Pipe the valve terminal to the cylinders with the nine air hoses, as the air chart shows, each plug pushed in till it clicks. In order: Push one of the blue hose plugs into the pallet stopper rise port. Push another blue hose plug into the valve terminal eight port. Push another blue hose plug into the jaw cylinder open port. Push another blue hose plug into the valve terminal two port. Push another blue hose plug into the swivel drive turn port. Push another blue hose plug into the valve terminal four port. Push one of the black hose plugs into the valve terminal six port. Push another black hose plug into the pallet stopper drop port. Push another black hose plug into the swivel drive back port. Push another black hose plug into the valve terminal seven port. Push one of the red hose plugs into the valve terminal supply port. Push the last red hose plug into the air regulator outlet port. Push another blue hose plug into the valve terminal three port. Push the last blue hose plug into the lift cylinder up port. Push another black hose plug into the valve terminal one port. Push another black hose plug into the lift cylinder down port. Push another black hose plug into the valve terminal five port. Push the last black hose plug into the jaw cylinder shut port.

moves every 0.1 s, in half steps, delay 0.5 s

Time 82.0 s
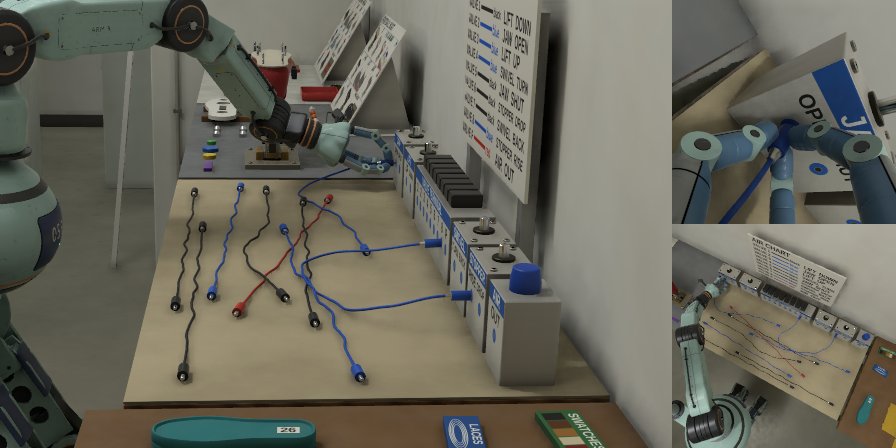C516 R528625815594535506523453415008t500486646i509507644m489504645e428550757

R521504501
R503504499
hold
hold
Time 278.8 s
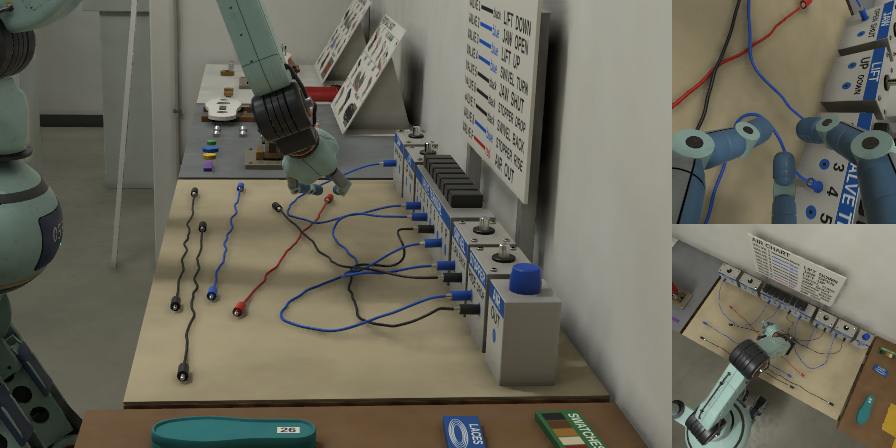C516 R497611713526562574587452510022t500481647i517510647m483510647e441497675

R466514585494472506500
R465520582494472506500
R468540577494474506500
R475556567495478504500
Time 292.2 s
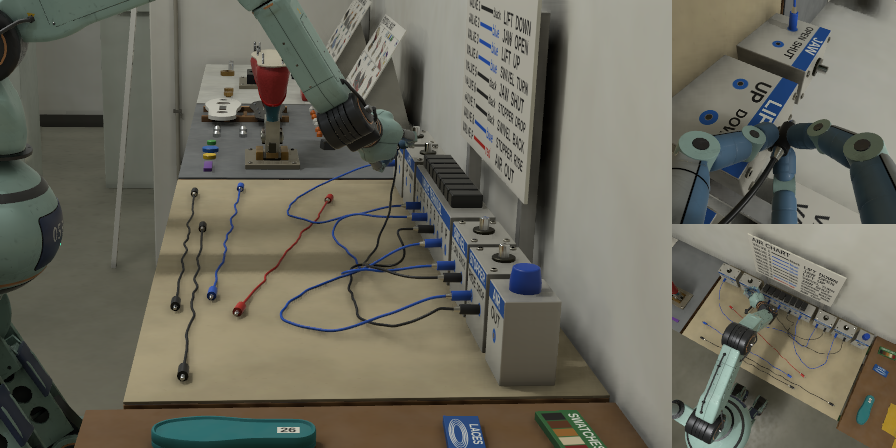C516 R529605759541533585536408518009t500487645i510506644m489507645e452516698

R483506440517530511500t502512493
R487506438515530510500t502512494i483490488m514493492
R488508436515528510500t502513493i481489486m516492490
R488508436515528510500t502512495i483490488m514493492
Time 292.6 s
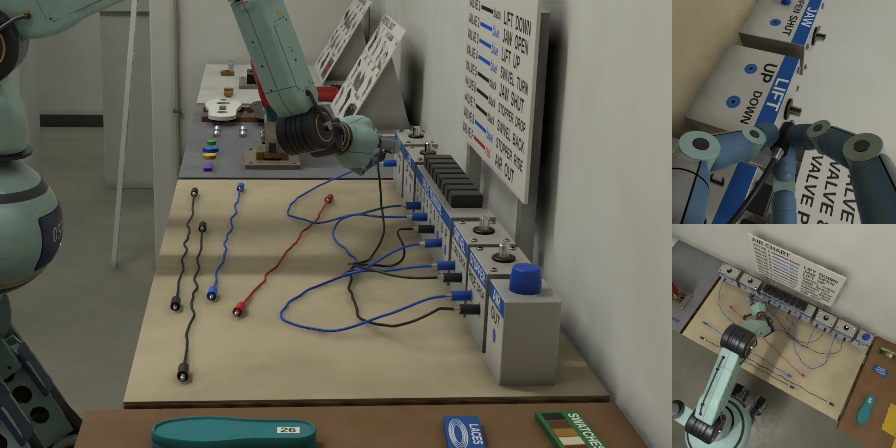C516 R523605748557527578545410499009t500487645i509506644m489506645e449510696

R494508437515530510500t502512494
R502508437515530510500t502512494
R505510439515530510500t502514492i481488486m516492490
R508510439515530510500t502512494i483489488m514493492
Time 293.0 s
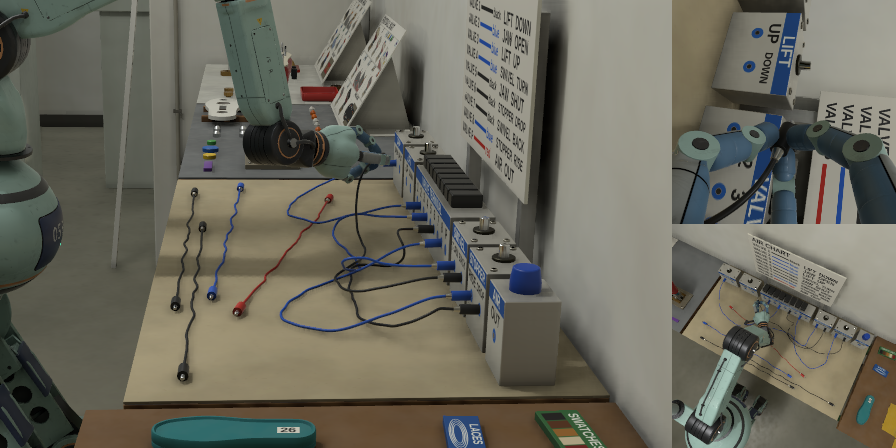C516 R520606734571523566549416478008t500487645i509506644m489507645e449508692

R512512436515530510500t502512493i483489487m515493491
R513514435515530510500t502512494i483489488m514493492
R514516433515530510500t502512493i483489487m515493491
R512516432515530510500t502513493i482488486m516492490
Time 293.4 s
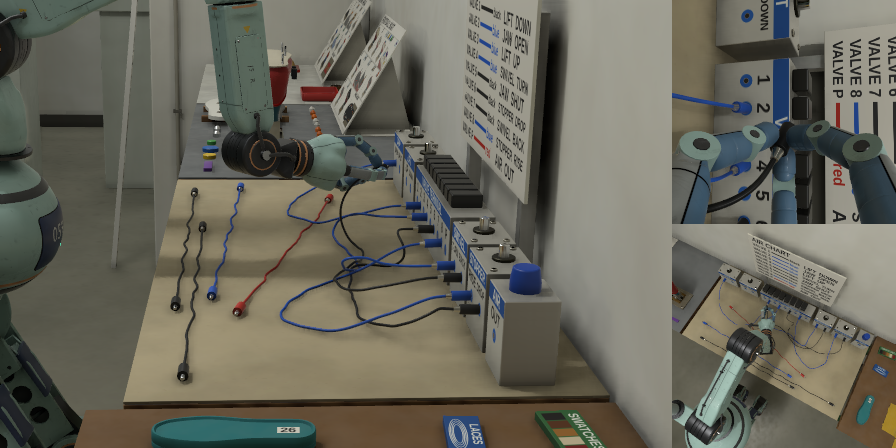C516 R519607719583522552548423457008t500487645i509506644m489507645e449509688

R514520433515530510500t502512493i483489487m515493491
R516526437515528510500t502512493
R521540445514526509500t502514493i481488486m516492490
R523546456512524507500t502516491i479487484m519490488
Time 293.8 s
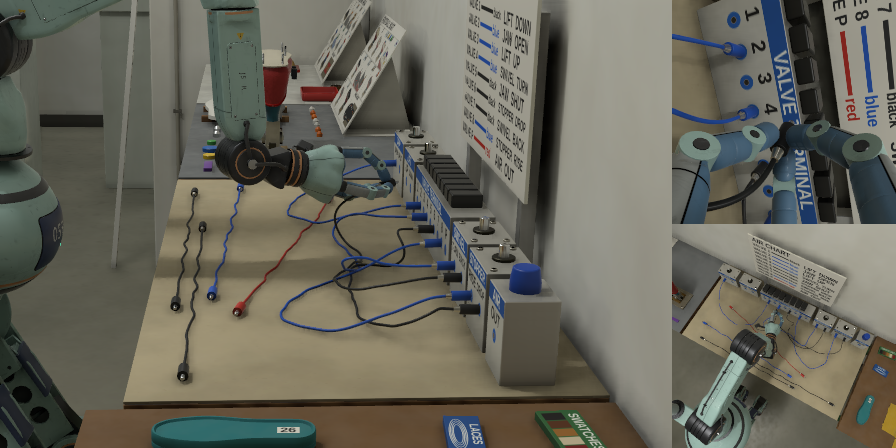C516 R522611703591524533540434436008t500487645i509506644m489507645e450510684

R527544472510520506500t500519490i479488485m524486483
R528534489508516505500t500519489m524486482
R523520498504512505500i479487484
R515508502502508504500i479487485m523486483
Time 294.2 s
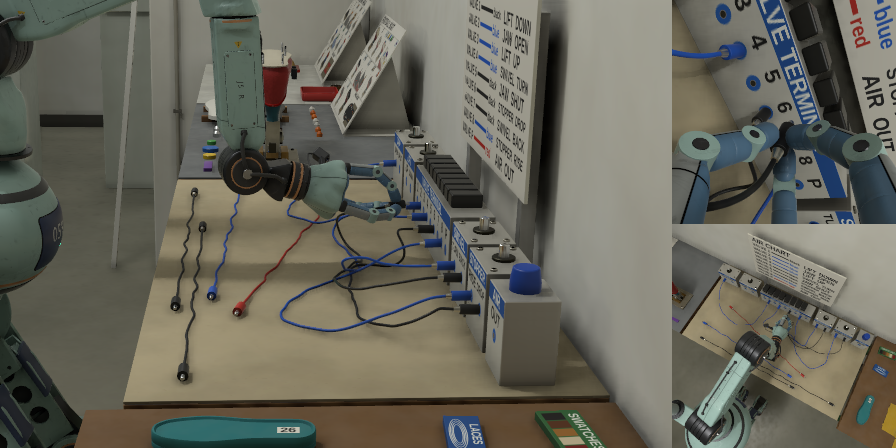C516 R526617688595527517530445422008t500487645i509505644m489507645e452514681

R509502501t500513493i486491491m517490489
hold
hold
hold
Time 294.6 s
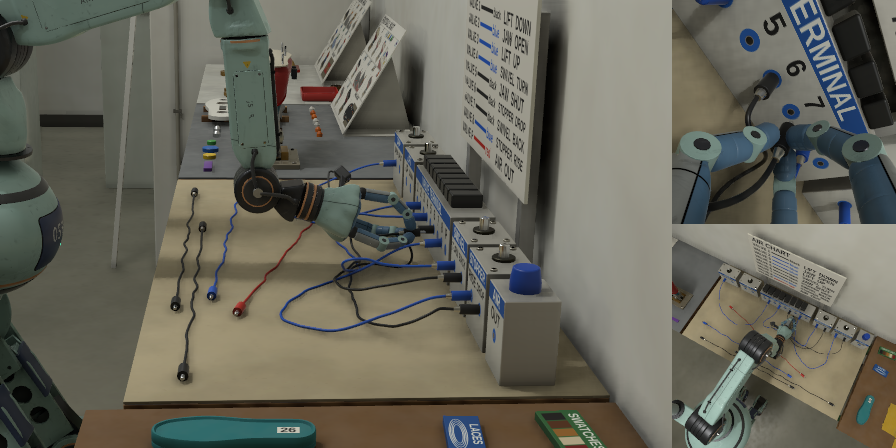C516 R531625684595530507522451416008t500488645i509506644m489507645e454520682

R502502501
R506502502501498503500
R508502503500498504500
R509500501500498504500
R511500502
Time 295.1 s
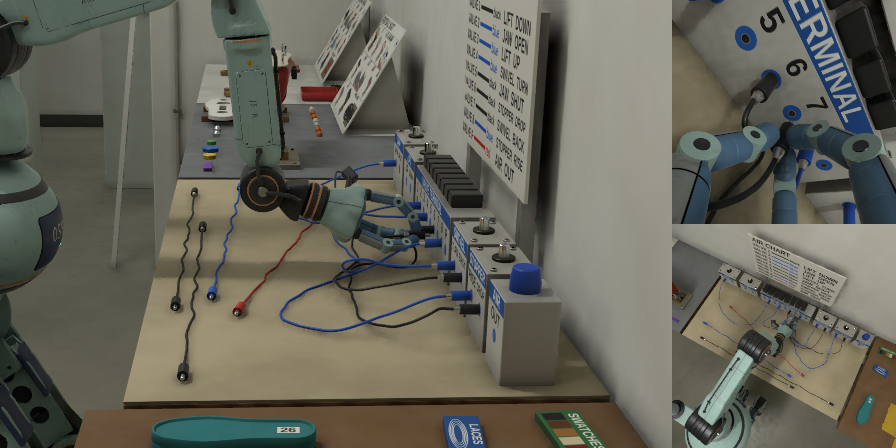C516 R532625684595531505521452415008t500487645i509506644m489507645e454520683

R511500502t500515492i483490489m519488487
R511500502t500517491i481489487m521487485
R509500501t500519489i478487484m524486482
R507500500m524485482
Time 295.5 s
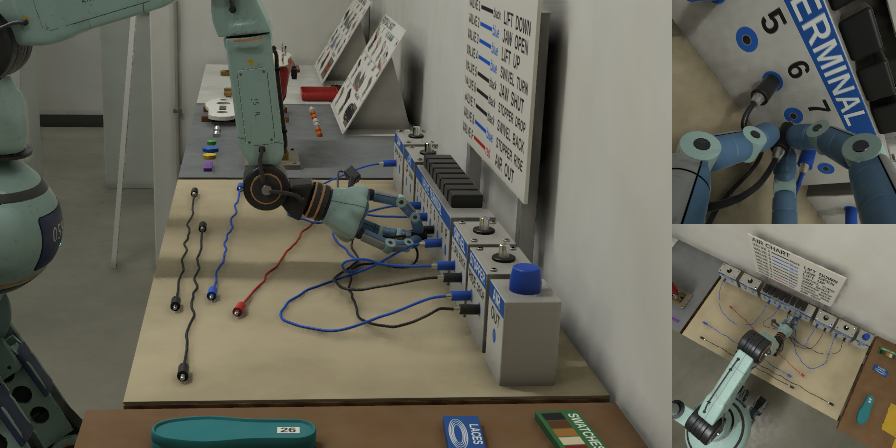C516 R533625685594533506523452415008t500487645i509506644m489507645e454520683

R507502500
R509502501
R509502501
R509500501
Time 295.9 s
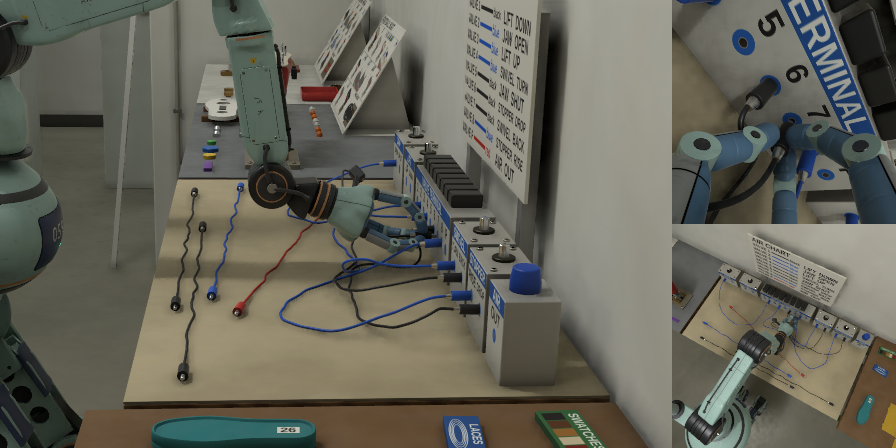C516 R535625685594534507523452415008t500488645i509506644m489507645e454520683

hold
hold
R511502502
R513500501
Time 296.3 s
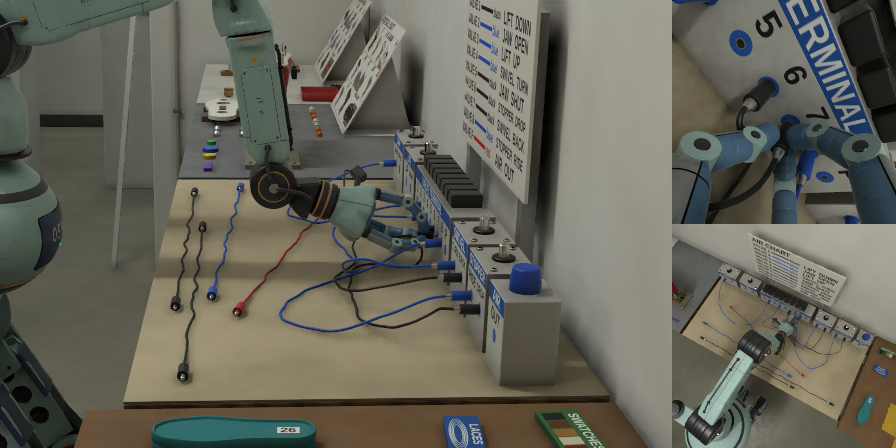C516 R536625685594534507523452415008t500488645i509505644m489507645e454520683

R513500501
R515500502500500500500
R516500501
R519500500
hold
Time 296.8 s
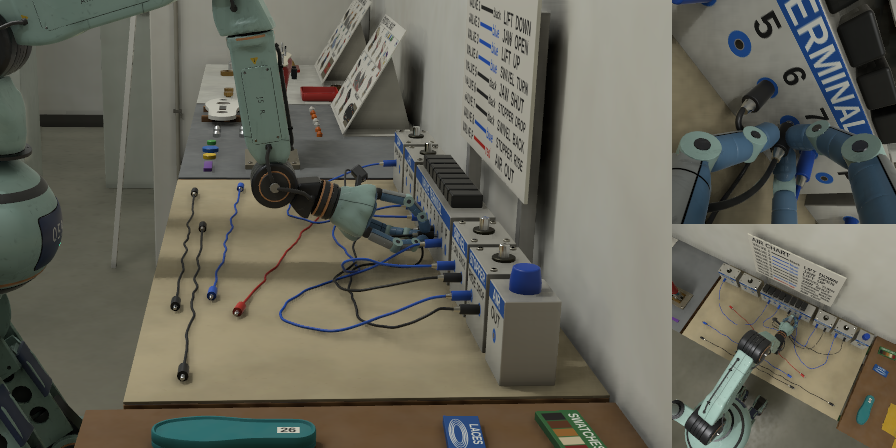C516 R536625685594534507523452415008t500488645i509505644m489507645e454520683

hold
hold
hold
hold
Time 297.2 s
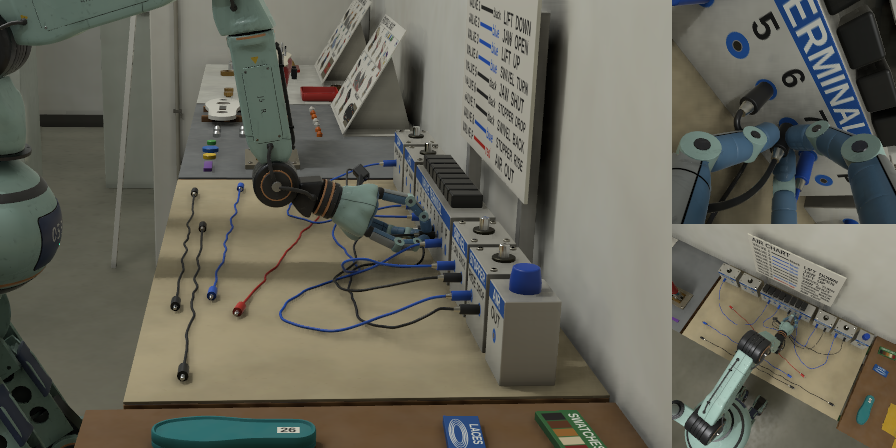C516 R537625685594534507524452415007t500487645i508505644m489506645e454520683

R514500500
R516500501
R516498501
R516498501
R518500502
hold
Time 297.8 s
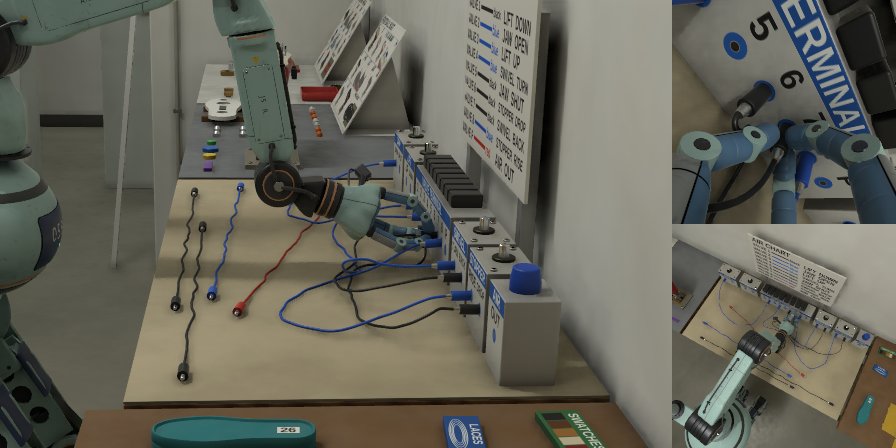C516 R538625685594535507524452415007t500487645i508505644m489506645e454520683

hold
R513500501
R509500501
R506500502
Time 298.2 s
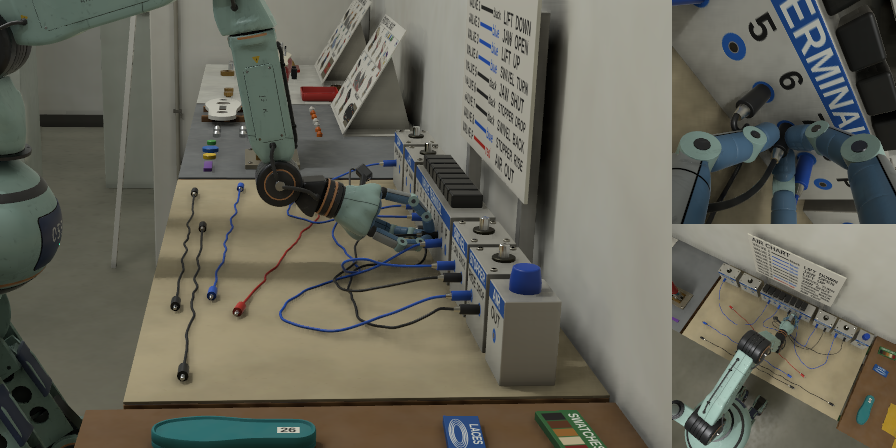C516 R538625685593535507524453415007t500487645i508505644m489506645e454520683

R503500502
R502500501
R497500501
R496500500
R493500500
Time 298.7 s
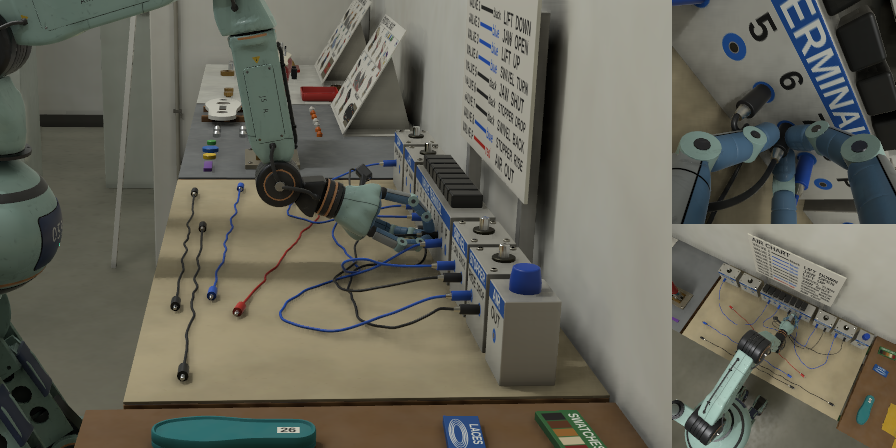C516 R538625685594535507524452415007t500487645i508505644m489506645e454520683

hold
R493500500
hold
hold
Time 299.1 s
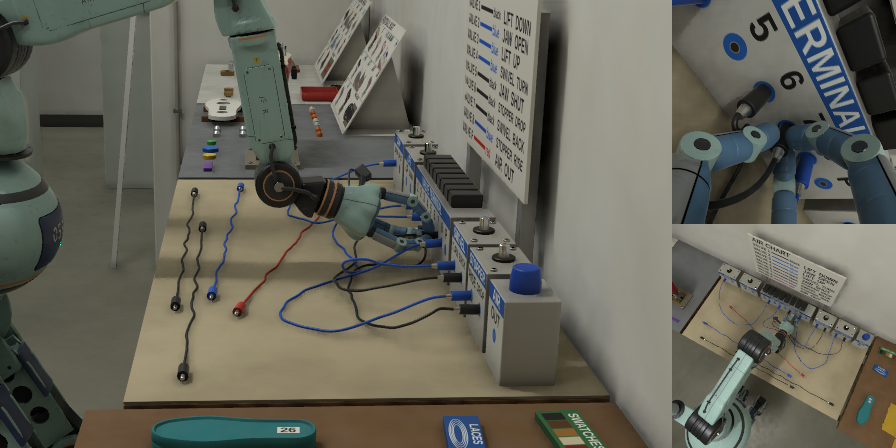C516 R538625685594534507524452415007t500488645i508505644m489507645e454520683

hold
R497500501t500517490i480488485m522487484
R498500499t500508496i490494494m512492493
R491500499t500498500i503501500m500499499
R481498497t500494501i507504502m495502501
R460494496t500494501i508504502m494502501
R447484495500504500500t500495501m494502501
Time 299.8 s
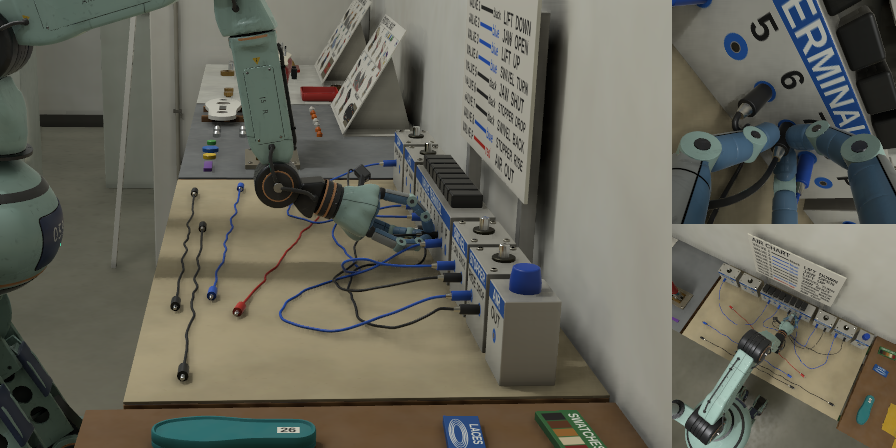C516 R537625685594534507524452415007t500488645i509505644m489507645e454520683

R458462488502516501500i503501501m497501501
R475446484502528504500t500500501m500501500
R486444484504534505500t500501500i499500500m501500500
R490450486505536503500t500501500i499500500
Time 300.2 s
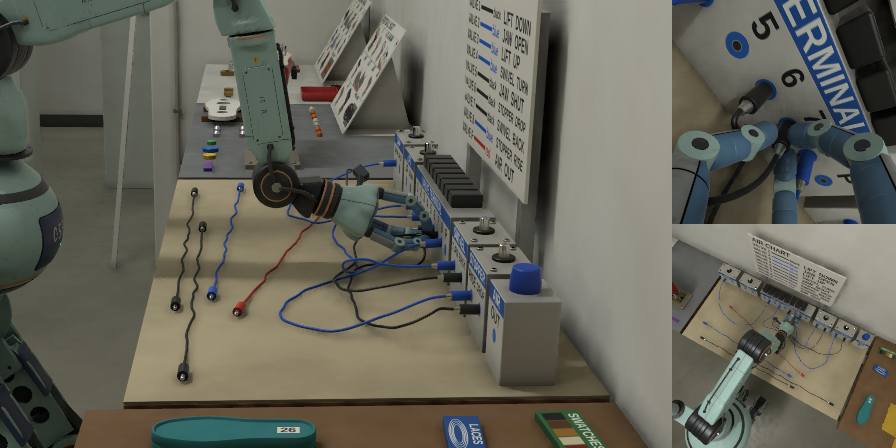C516 R536625685594534507524452415012t500485646i511507645m488508646e454520683

R488462485505536503500
R486474482502536504500
R481486478502536504500
R475496475504536505500
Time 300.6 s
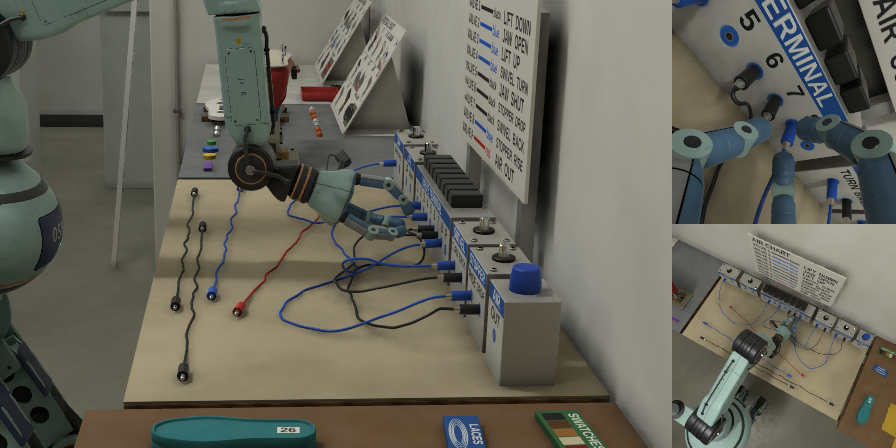C516 R527616681593536494512454412023t500481647i517509647m483510647e448507687

R470500469505538503500
R465504466505538503500
R462506467504536505500
R462504467502536504500
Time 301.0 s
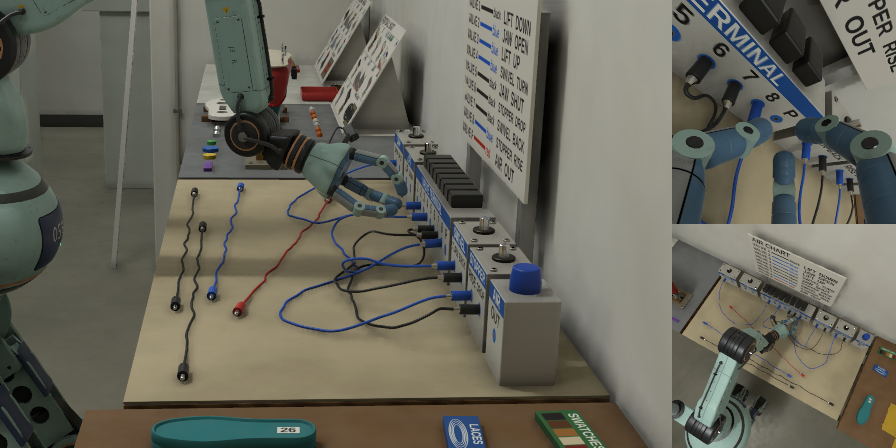C516 R524609677589538474493457410021t500481647i516509647m484509646e445501692

R459500464502536504500
R456500461504536505500
R451504457504536505500
R449508456505538503500
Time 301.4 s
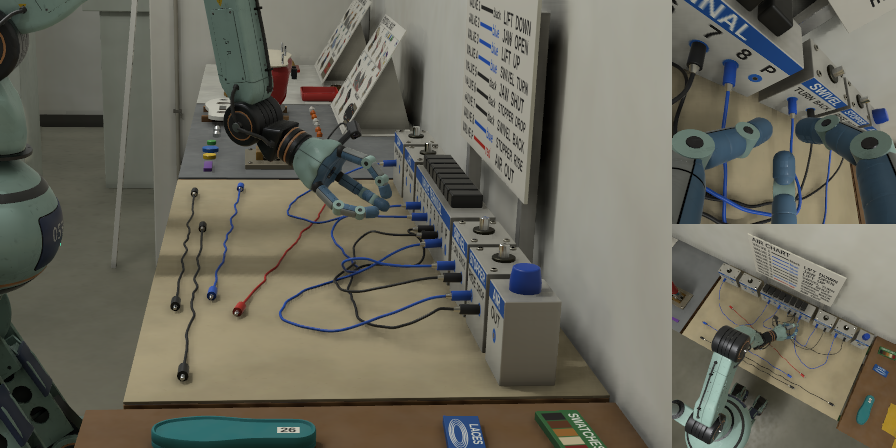C516 R516609669576542451467459415021t500481647i516509647m484509646e443499697

R452506456505538503500
R453504454502536504500
R449506454502536504500
R447508453504536505500
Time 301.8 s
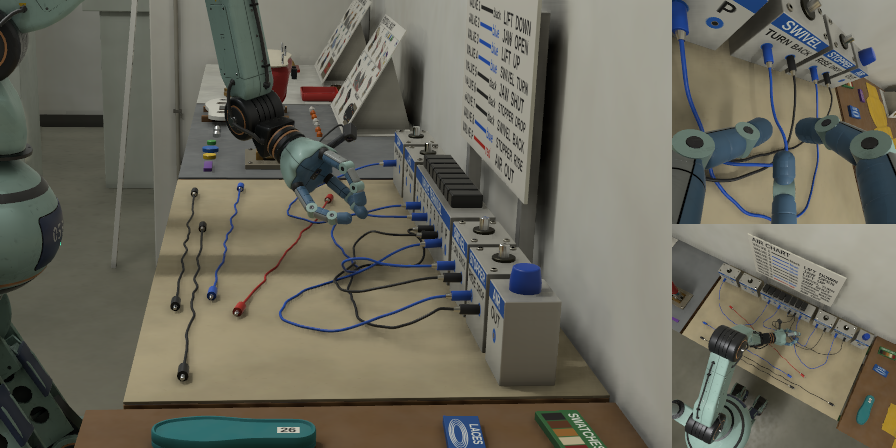C516 R507609662562546436450460423021t500481647i516509647m484509646e442498697

R447510453504536505500
R448510455504536505500
R449512456504536505500
R451516457503536502500
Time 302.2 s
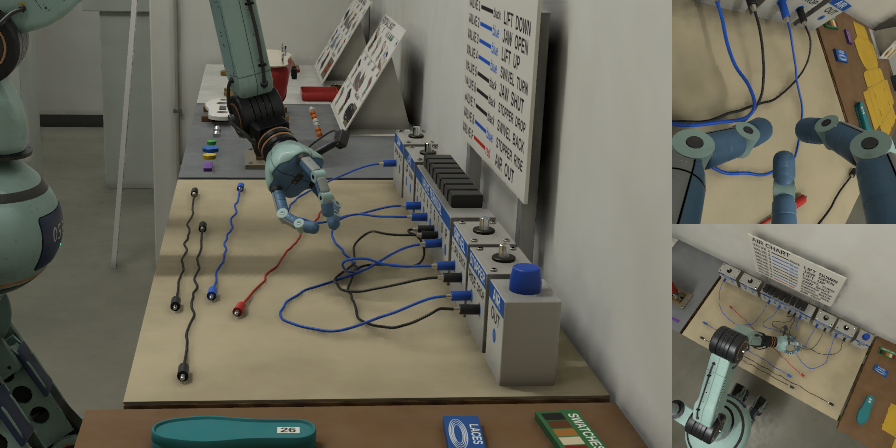C516 R494611650539549422430461440021t500481647i516509647m484509646e442498695

R456534461502532504500
R461554464502528504500
R468562468503522502500
R479556477503516502500
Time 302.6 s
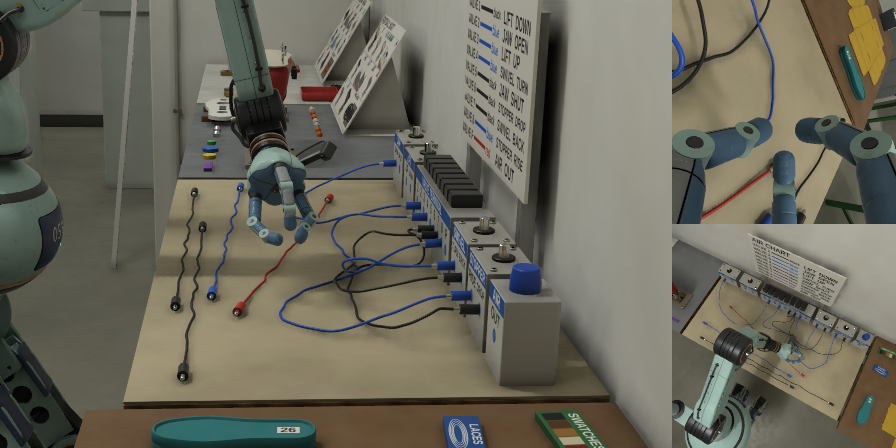C516 R481613640515553417418460460021t500481647i516509647m484509646e443498690

R485540486502510501500
R491524492500506500500
R495510497
hold
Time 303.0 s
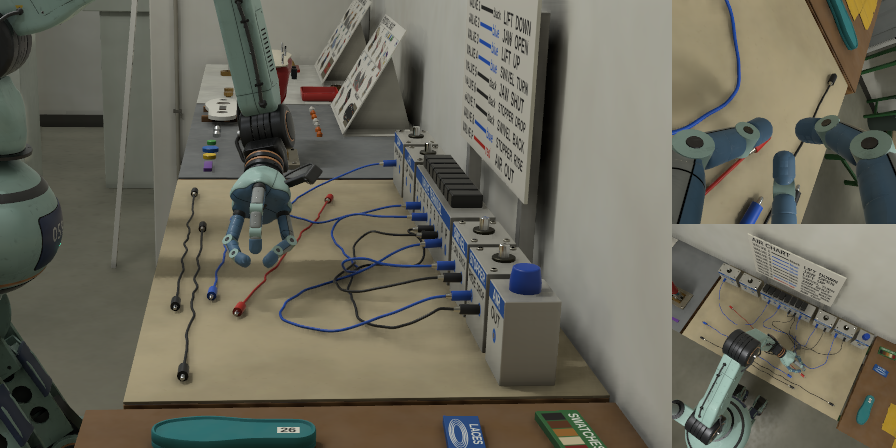C516 R472620632496555416412459477021t500481647i516509647m484509646e446504686

hold
hold
R501500498
R499502494
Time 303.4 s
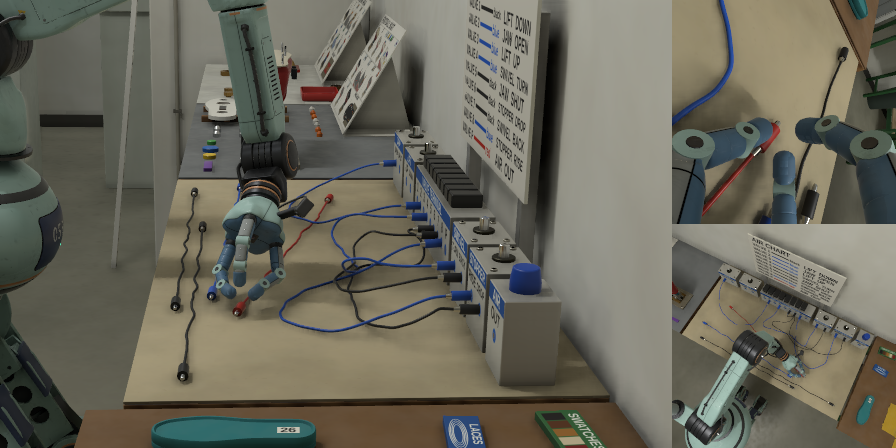C516 R468630629488556418410459485021t500481647i516509647m484509646e451512683

R499504494
R498508496
R499510497
R501512498
R501512498
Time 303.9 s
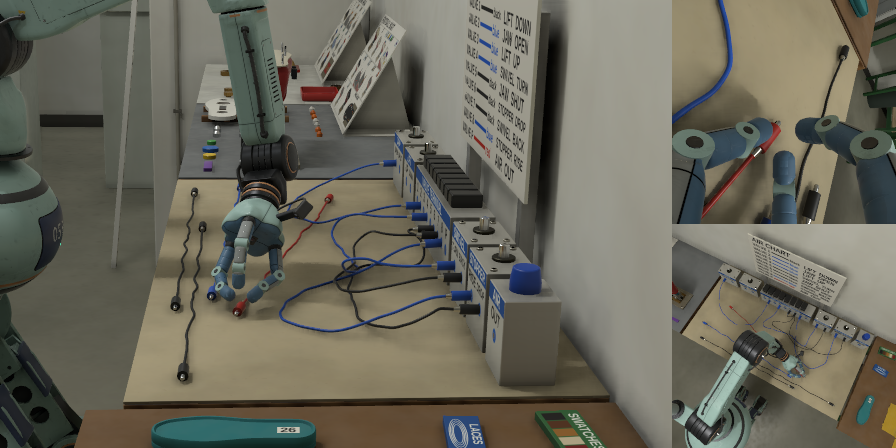C516 R468630628488556418410459485021t500481647i516509647m484509646e451512683

R498512499
R498510499
R500508500
R500504500502502501500t500499500
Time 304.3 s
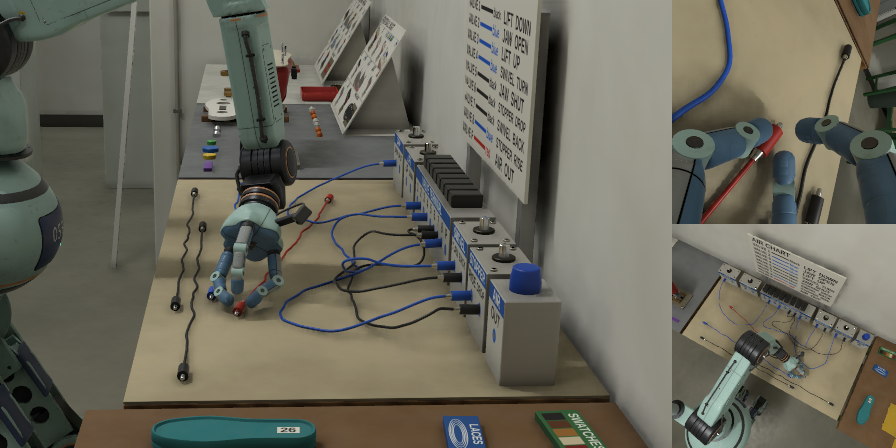C516 R468632627488556418410458485021t500481647i516509647m484509646e451514682

Rm499500500
R500500500500500500500t500497501
hold
Rt500497501
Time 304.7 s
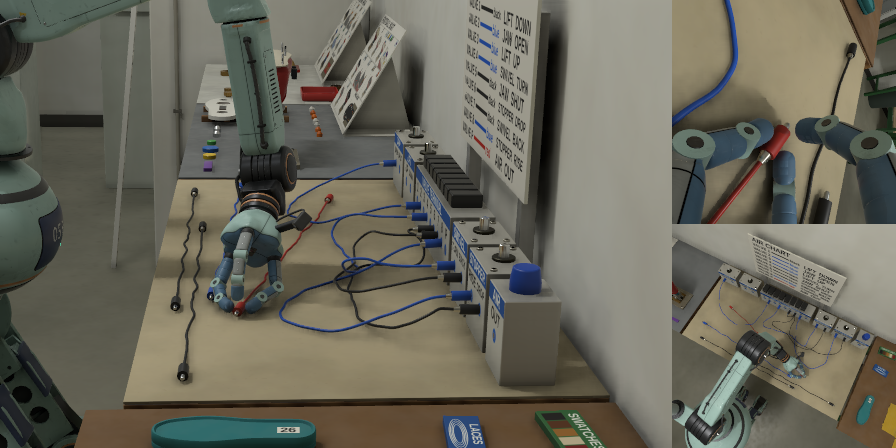C516 R468634627488556418410459485020t500483646i516509647m484510646e452515682

Rt500497501
Rt500496501
hold
R500502500t500500501i498499499m501499499
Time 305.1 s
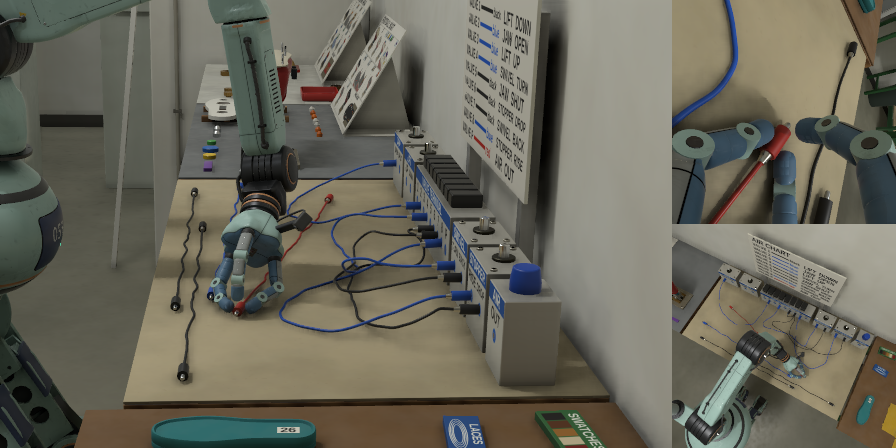C516 R468634627488556418410459485021t500482646i516509647m484510646e452515682

R498504499t500504499i494497498m505497498
hold
Rm504497498
Rm502498499
Rm501498500
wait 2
Rm502498499
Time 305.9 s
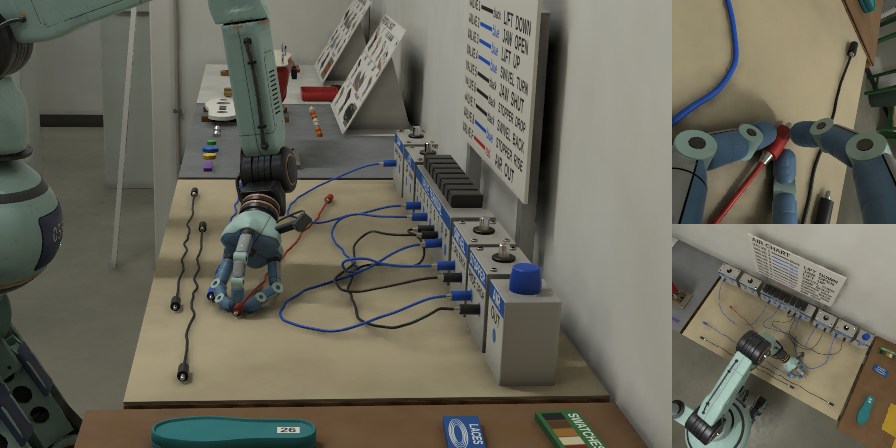C516 R468634627488556418410459485013t500485645i511507645m487508645e452515682

hold
hold
R501494498
R500486496
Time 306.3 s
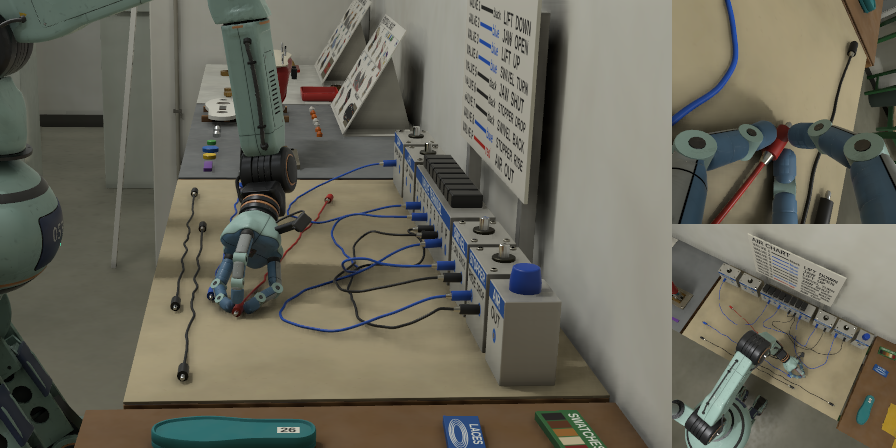C516 R468634627488556418410459485012t500485645i510506645m487508646e452515682

R500478486
R498474473
R497476456m501497499
R496482443
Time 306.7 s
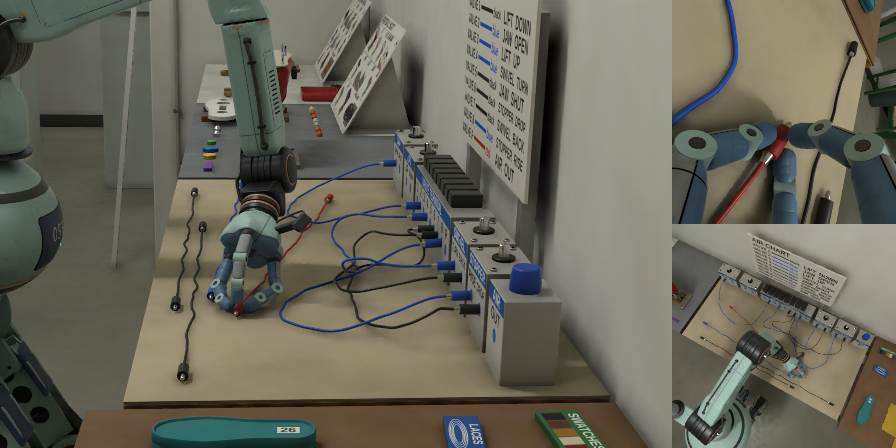C516 R468634627488556418410459485012t500485645i510506645m487508645e452515682

R493488436
R491490435m502498499
R492492438
R492492438
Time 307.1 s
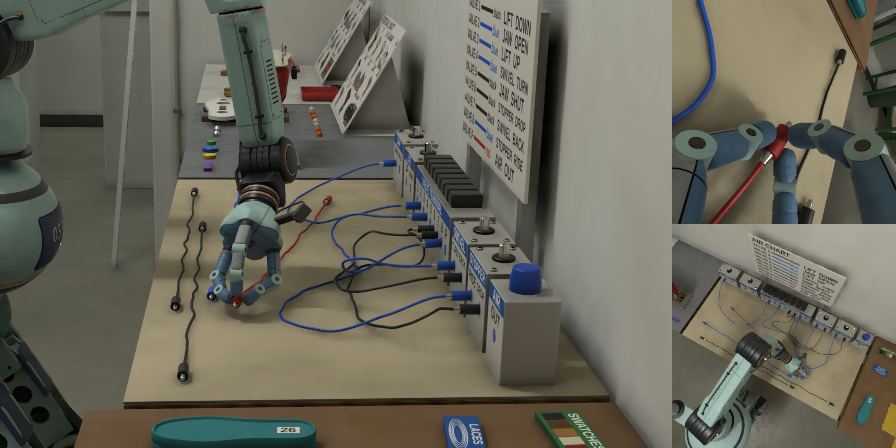C516 R467629621488556418410459485012t500485645i510506645m487508645e450511678

R494494435
R495496433
R493496432
R493496432
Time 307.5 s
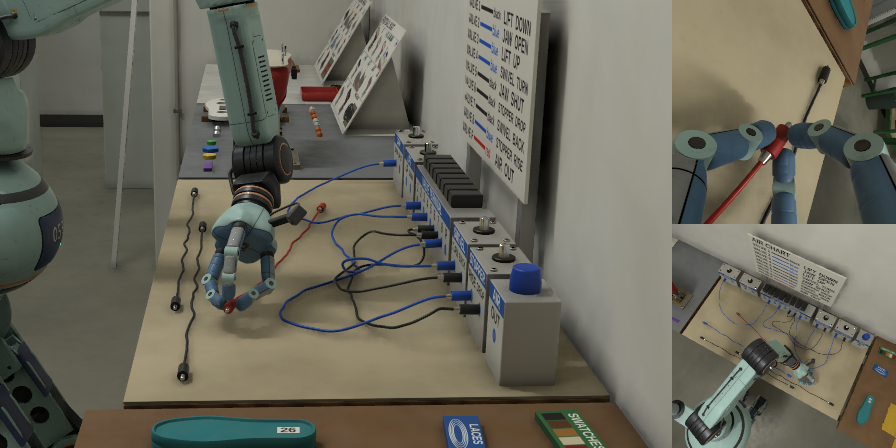C516 R466626607488556418410459485012t500484645i510506645m487508645e447509669

R494498435
R496500436
R496500436
R494500437
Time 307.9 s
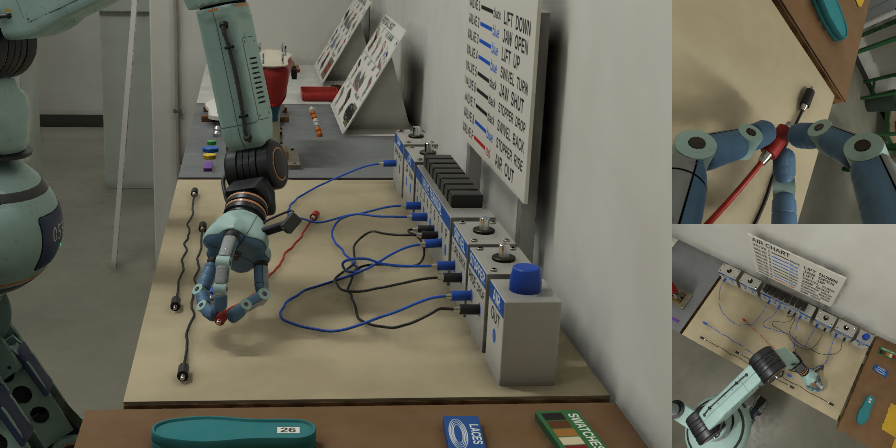C516 R464625592487556418410458485012t500484645i510506645m487508645e445509659

R493500436
R494498435
R497498444
R498500454
